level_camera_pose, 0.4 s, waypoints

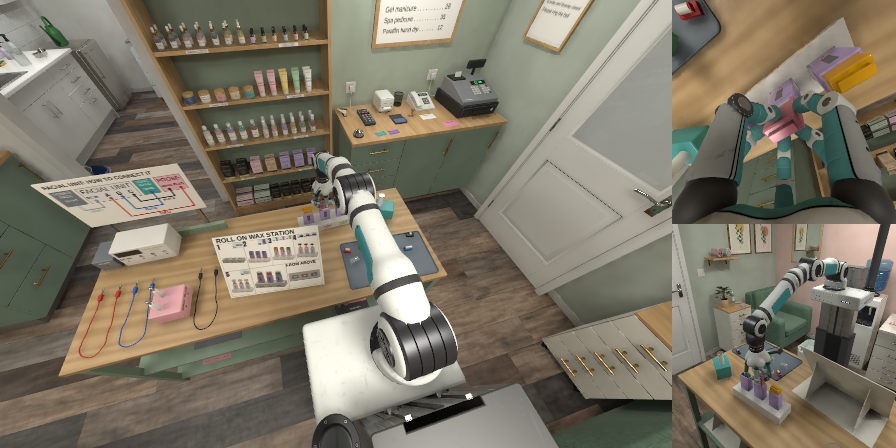R -58 838 768, 1 100 -4, -29 4 96, 24, tips 0 -20 143, 28 -9 146, 12 16 143, -12 16 143, -28 -9 146. Base. Head -14 53. Camera 1003, 0 80 60, 100 0 0
R485709442501600496471504596024t500500500i500500500m500500500r500500500l500500500 B500500500 E500500

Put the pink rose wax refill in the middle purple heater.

R486712442501600496471504596010t500502499i481505491m498494497r501493497l517506492
